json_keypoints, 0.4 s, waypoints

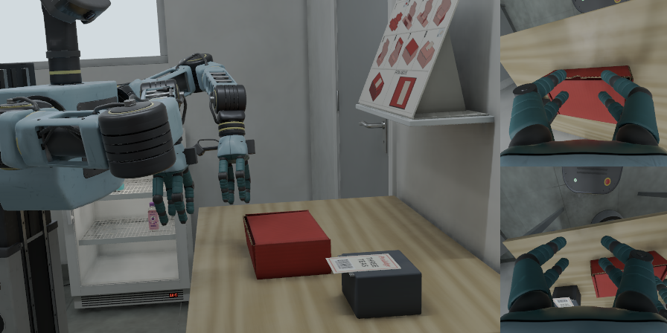R 278 -54 148, 7 0 -100, -5 100 0, 48, tips 18 -32 131, 19 32 132, -19 32 131, -19 -32 131. L 362 126 136, 8 -31 -95, -3 95 -31, 47, tips 18 32 131, 19 -31 131, -19 -31 131, -19 32 131. Base. Camera 598 -1108 433, -16 97 -18, 99 15 -5
{"right": {"points": [269.5, -54.9, 267.9, 279.8, -88.3, 148.3, 276.6, -20.7, 148.3], "thumb": [18.2, -31.7, 130.8], "index": [18.6, 32.1, 131.6], "middle": [-18.6, 31.6, 130.9], "ring": [-18.6, -31.7, 130.6]}, "left": {"points": [352.3, 162.8, 249.5, 360.6, 157.7, 125.3, 362.6, 94.0, 146.1], "thumb": [18.2, 31.8, 130.8], "index": [18.6, -31.5, 130.8], "middle": [-18.6, -31.4, 130.9], "ring": [-18.6, 31.5, 131.1]}, "base": [0.0, 0.0, 0.000]}

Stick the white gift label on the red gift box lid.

{"right": {"points": [316.2, -70.7, 234.0, 368.0, -104.6, 128.4, 347.8, -62.8, 116.0], "thumb": [18.2, -24.5, 129.9], "index": [18.6, 22.1, 130.1], "middle": [-18.6, 23.2, 130.0], "ring": [-18.6, -23.3, 129.7]}, "left": {"points": [389.9, 173.0, 251.4, 401.0, 169.9, 129.0, 383.4, 120.3, 140.5], "thumb": [18.2, 24.3, 130.9], "index": [18.6, -24.5, 130.9], "middle": [-18.6, -24.4, 131.0], "ring": [-18.6, 24.1, 131.2]}, "base": [0.1, 0.1, 0.000]}
